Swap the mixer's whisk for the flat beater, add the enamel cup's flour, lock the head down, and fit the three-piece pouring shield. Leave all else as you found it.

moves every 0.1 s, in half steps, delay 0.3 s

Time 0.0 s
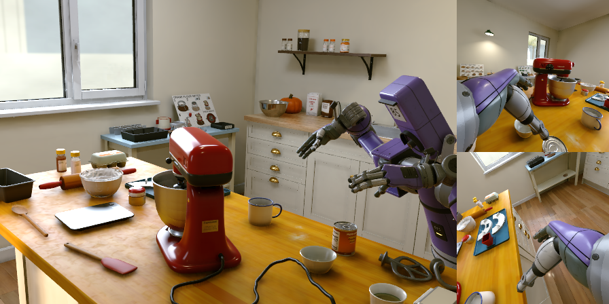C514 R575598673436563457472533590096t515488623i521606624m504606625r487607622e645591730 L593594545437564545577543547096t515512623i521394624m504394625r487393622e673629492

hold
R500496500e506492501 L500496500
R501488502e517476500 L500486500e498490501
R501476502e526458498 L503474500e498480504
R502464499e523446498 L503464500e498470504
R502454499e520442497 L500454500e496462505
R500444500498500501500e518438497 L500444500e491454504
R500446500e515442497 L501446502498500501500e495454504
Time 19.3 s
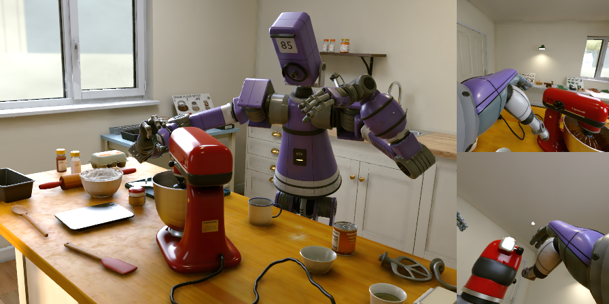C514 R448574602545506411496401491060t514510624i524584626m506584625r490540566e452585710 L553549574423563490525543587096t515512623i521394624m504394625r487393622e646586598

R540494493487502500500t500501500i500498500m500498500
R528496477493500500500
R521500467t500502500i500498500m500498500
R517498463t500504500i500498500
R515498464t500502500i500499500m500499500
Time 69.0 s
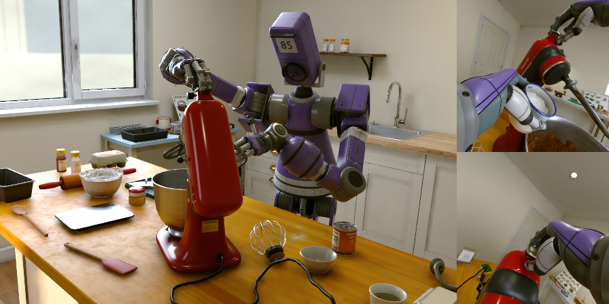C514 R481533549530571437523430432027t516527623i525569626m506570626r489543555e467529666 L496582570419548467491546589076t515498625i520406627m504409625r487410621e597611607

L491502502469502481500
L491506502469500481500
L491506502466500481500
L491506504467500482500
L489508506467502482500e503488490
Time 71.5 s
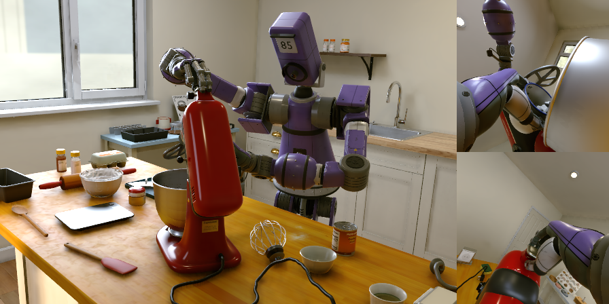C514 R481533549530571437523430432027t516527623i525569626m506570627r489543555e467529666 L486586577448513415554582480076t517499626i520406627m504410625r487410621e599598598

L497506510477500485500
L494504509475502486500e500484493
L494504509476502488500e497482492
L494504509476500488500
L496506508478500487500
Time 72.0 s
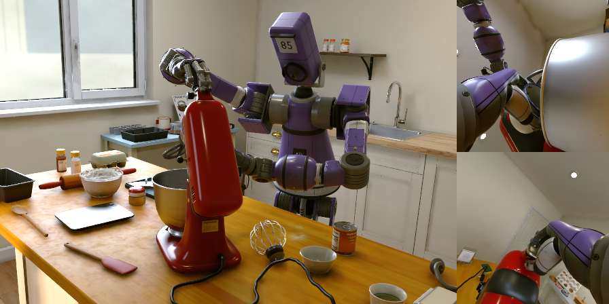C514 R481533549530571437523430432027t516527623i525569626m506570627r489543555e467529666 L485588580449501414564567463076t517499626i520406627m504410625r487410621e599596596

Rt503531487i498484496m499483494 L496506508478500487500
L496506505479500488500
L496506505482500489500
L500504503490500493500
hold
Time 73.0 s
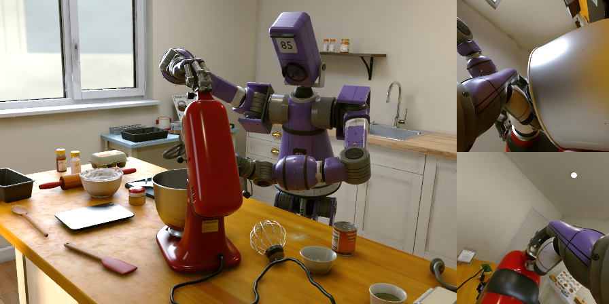C514 R481533549530571437522430432027t516527623i525570626m505570627r489543555e467529666 L483589583448485416573543447076t517499626i520406627m504410625r487410621e599591594

hold
hold
L502496496508500504500
L502494493518500511500
L506492488530500517500e499512506
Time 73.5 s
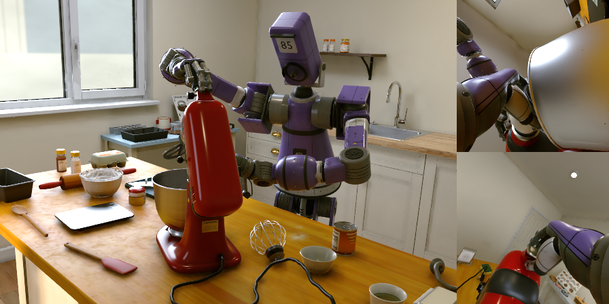C514 R481533549531571437522430432027t516527623i525570626m505570627r489543555e467529666 L483589583448485416573543447076t517499626i520406627m504410625r487410621e599591594

L508490484537500520500e499512506
L511488482543500525500e502518509
L511490482547500527500e501524512
L512488479550500528500e500522510
L512486476551498529500e500520510
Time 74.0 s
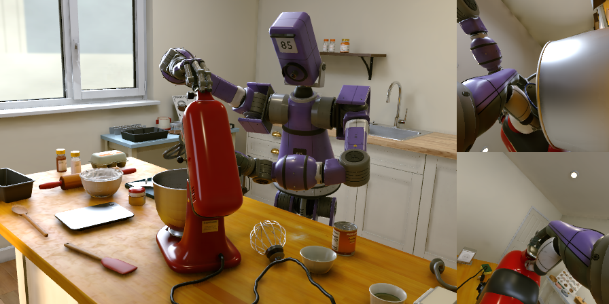C514 R481533549531571437522430432027t516527623i525570626m505570627r489543555e467529666 L484588580449499414566564460076t517499626i520406627m504410625r487410621e599593595

L514486475553498531500e500520510
L513488478555500531500e500520510
L513490478554500530500e500520510
L513486478553498531500e498516511
L515488479553498531500e498514511
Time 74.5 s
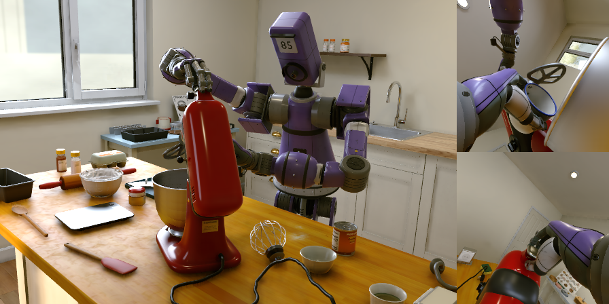C514 R481533549531571437522430432027t516527623i525570626m505570627r489543555e467529666 L488586575446525419545590498076t517499626i520406627m504410625r487410621e599599598

L517488483553500531500e500516510
L519488486553500531500e500516510
L519486489554498530500e498516511
L518486491554498530500e496514511
L518490494553500531500e497516512
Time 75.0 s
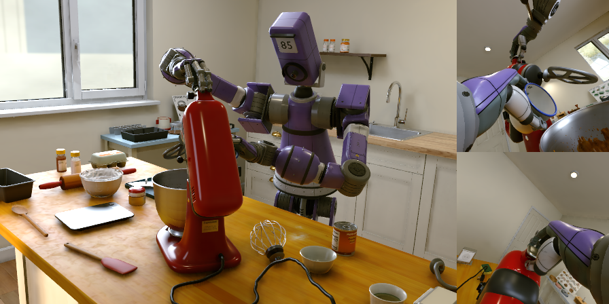C514 R481533549531571437522430432027t516527623i525570626m505570627r489543555e467529666 L491584570436544437519588543076t517499626i520406627m504410625r487410621e599603601

L516492495553500531500e495518514
L513498498551498529500e493518515
L513506500551498529500
L518508504546500528500
L546508516533502531500
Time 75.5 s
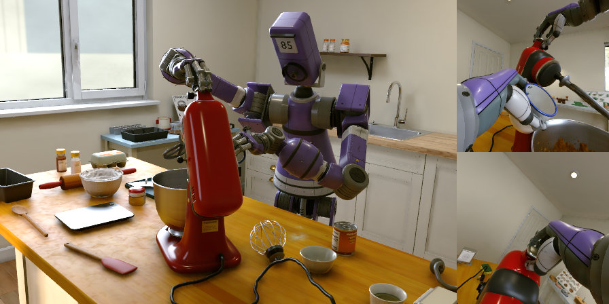C514 R481533549531571437522430432027t516527623i525570626m505570627r489543555e467529666 L495581570423550461497559581076t517499626i520406627m504410625r487410621e599608604

L577508527517504533500e574550530
L588524542513512528500e604548533
L578544555513522518500e616538536
L560562565514526509500e610530541
L547572570514526505500e599522544
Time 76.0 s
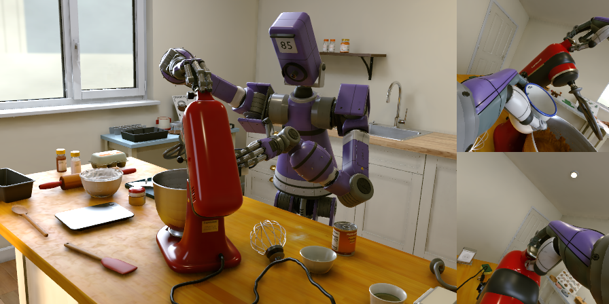C514 R481533549531571437522430432027t516527623i525570626m505570627r489543555e467529666 L507583575410536476487529595076t517499626i520406627m504410625r487410621e605617610

L538576571513522500500e584518547
L531582572512518496500e572516551
L528584571512514496500e560518558
L525586571514510495500e552518564
L525588568514502495500e541520572
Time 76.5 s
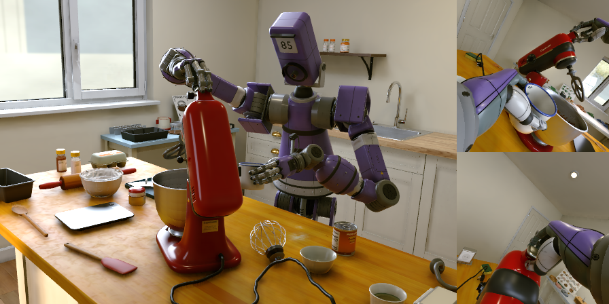C514 R481533549531571437522430432027t516527623i525570626m505570627r489543555e467529666 L520600593405532500505516599076t517499626i520406627m504410625r487410621e632625622

L522584561514498495500
L518576549514494495500
L515560531510488497500
L512554516506484498500
L508550507502484499500e495514561
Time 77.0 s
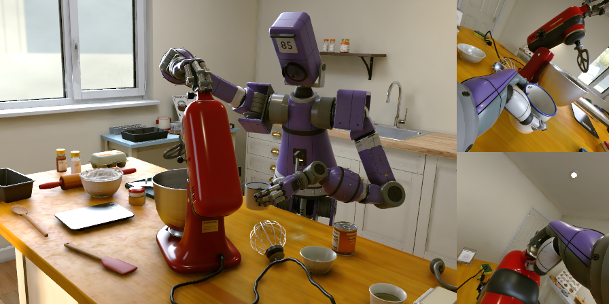C514 R481533549531571437522430432027t516527623i525570626m505570627r489543555e467529666 L527622611407535507509504599076t516499626i520406627m504410625r487410621e644630640

L504538502502490499500
L501526502
L500512500
Lt501468498r500503500
hold
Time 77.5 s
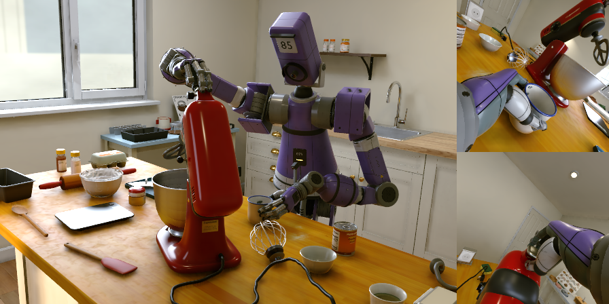C514 R481533549531571437522430432027t516527623i525570626m505570627r489543555e467529666 L529635614407536498498500600076t516499626i520406627m504410625r487410621e645634656

hold
R500502503499500498500 L500502497t500484501i500506501m500507500r500501500
R498504507496500498500 Lt499500500i500501500m500501500r500501500
R495506516492500496500t505531486i497483495m500482493 Lt500501500i500499500m500499500r500499500
R490508530489500496500
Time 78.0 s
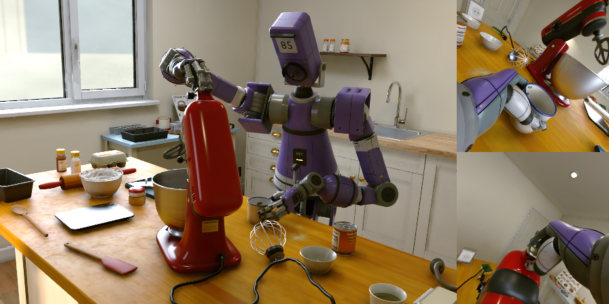C514 R481533549531571437522430432027t516528623i525570626m505570627r489543555e467529666 L529636614407536498498500600076t517498626i520406627m504410625r487410621e645634657

R485512543485498493500 Lt500499501i500499500m500499500r500498500
R484516552482498493500 L498496501t500500501i500499500m500498500r500498500
R480520557480498493500 L498482501498506501500t500507499i500496499m500489500r500490500
R481524559478500491500 L499466498500514503500t500509498i500493498m500486500r500487500
R481526559476500491500 L499456496500520503500t499509497i501491497r501490500
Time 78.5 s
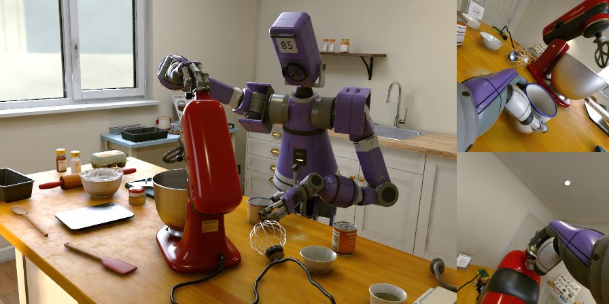C514 R479535555533564431520424439027t516529622i525571627m505571627r489543555e461534673 L529636614407536498498500600082t516502625i521403627m504408625r487409621e645634657

R482528553477498492500 L498454497501522504500t499505498i500495498r501494500
R482530550478498491500t505530488 L494454495502526506500r500496500
R482534550478498491500 L491452494502530506500e517454408
R484536549477498492500 L490452493502532506500i500496499r500499500e516444404
R484538546477500492500 L492450489499532506500
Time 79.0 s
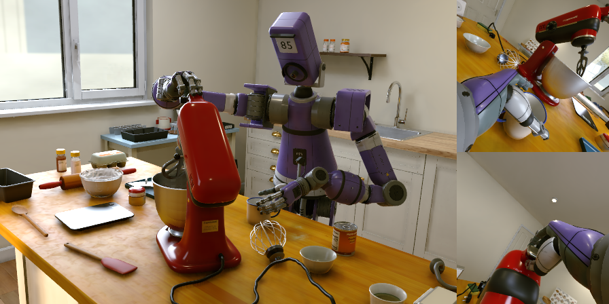C514 R474540570537547420514412455027t516528622i525570626m505570626r489543555e451553688 L528626614407533512513500599096t516512623i521398625m504394626r488395622e648630645

R486540542478500491500 L502440469490522497500
R489542538477500492500i497485496 L512430446480512490500
R489544536477498492500t504532487i498486497m500485495 L522434432477504485500
R489544533477498492500 L527444423478500484500
R490546530477500492500 L531448420481496484500
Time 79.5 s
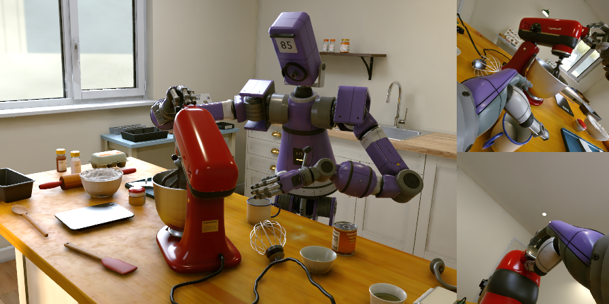C514 R470549583539527412508404474027t516526623i525568626m505568626r489543555e450573701 L527612610412533533536504593096t515512623i521396625m504394626r488393622e652616622

R491548529476500491500 L533446416481494484500
R492546523478500491500t502530490i496482494m500483493 L531448420483494483500
R494542519480500493500 L529448419481492481500e510428473
R497534512482500493500 L529444419481492481500
R498526504486500495500 L527444423483492480500
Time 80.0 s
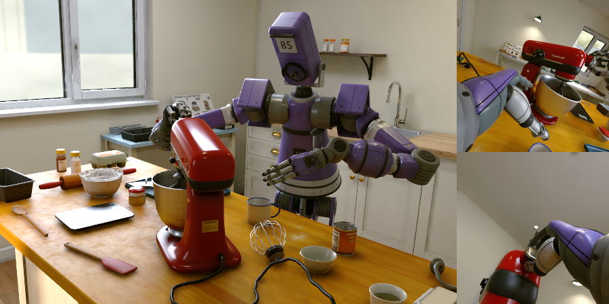C514 R466561594541506409501400494027t516524623i525566626m505567625r489543555e453587709 L534597591418552524537516592096t515512623i521395625m504394626r488393622e657594607

R500514497488500497500 L526440424483492480500
R501506492 L526440424481490481500
R503502490493500498500 L524438425479490481500
R501506492493500498500 L523440431481492481500
R502508493493500498500 L519448441484494485500
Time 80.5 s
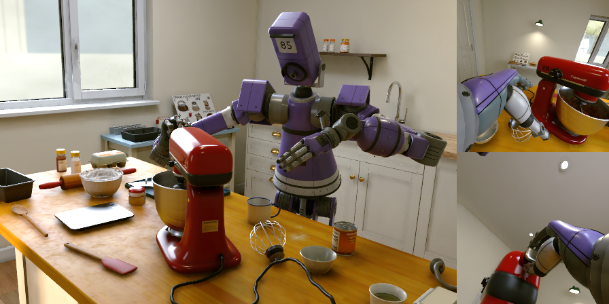C514 R464570599541493409497400506027t516520624i524562625m505563624r489543555e456595711 L542582570427568508534525591096t515512623i521395625m504394626r488393622e657578601

R502508493 L516462454486496488500
R502506493t502531490i497483494m500484493 L508482474
L503492488496498498500
L500500497
hold
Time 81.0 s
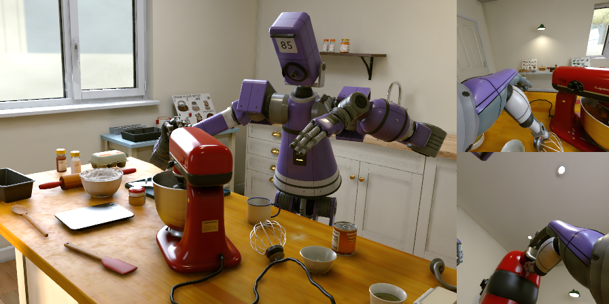C514 R464571599541490409496401509027t516524624i524566626m505566625r489543555e457597710 L547570555438578494533533588096t515512623i521395625m504394626r488393622e654570598

R501504494i498481493m500482492
hold
hold
hold
hold
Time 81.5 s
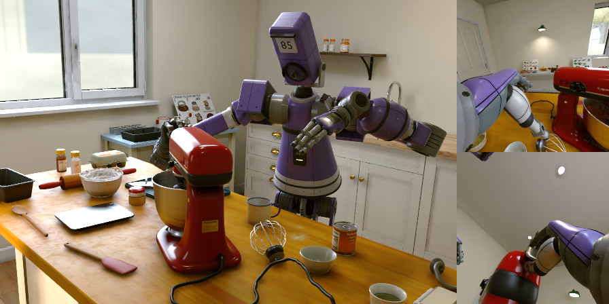C514 R464571599541490409496401509027t516524624i524566626m506566625r489543555e457597710 L548569555438578493532534588096t515512623i521395625m504394626r488393622e654570597

hold
Rt502524493i497485495m499485494
R504502495t500509498i499494498m499494498
Rt500499500i500501500m500501500
Rt500499500i500501500
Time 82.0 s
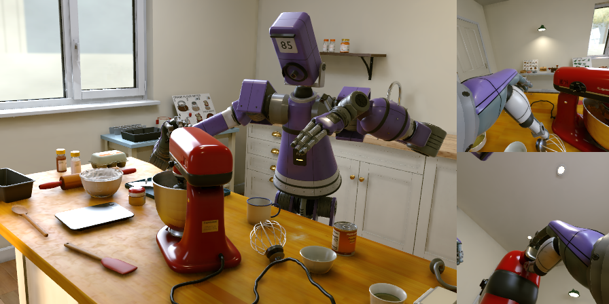C514 R464571599541490409495401509027t516524624i525566626m507566625r489543555e457597710 L547570555438578493532534588096t515512623i521395625m504394626r488393622e654570597

R502500496t500498500i500501500m501501500
Rt500498500i500501500m500501500
R500500497t500495500i500505500m500505500r500499501
Rt500490500i500513499m499511499r500499505
Rt499493500i499511499r501498507
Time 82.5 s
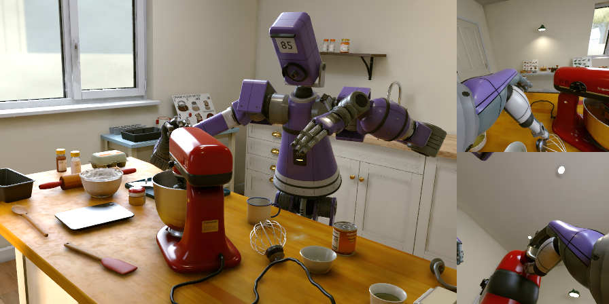C514 R464571599541490409495401509033t516521624i525568626m507569626r489543555e457597709 L548570554438578493532534588096t515512623i521395625m504394626r488393622e654570597

Rt499497501i499506500r501498508
Rt499501500m500501500
Rt500499500i500502500m500502500r500499503
Rt500497500i500503500m500503501r500500502
hold
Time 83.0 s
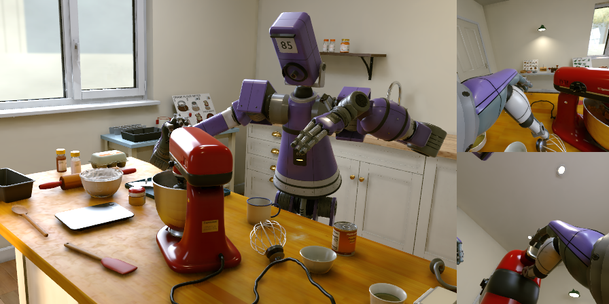C514 R464571598541489409496401510052t515513624i524580625m506580625r490541563e457597709 L548569554438578493532534588096t515512623i521395625m504394626r488393622e654570597

Rt500498500m500502500
R500500503
R495500516
R490500530
R486502538
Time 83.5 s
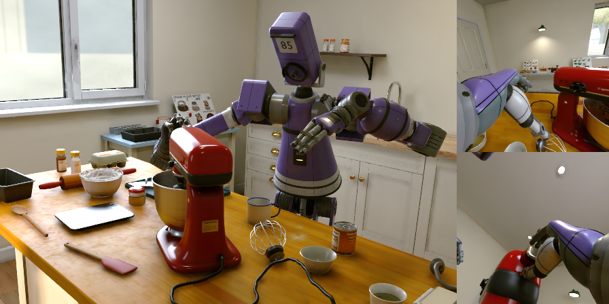C514 R464571599541489409496401510057t515511624i524582626m506583625r490540566e457597709 L548569554438578493532534588096t515512623i521395625m504394626r488393622e654570597

R487498537
R489494533e494474529
R491490529e493474525
R494494519e496484515
Re498496504
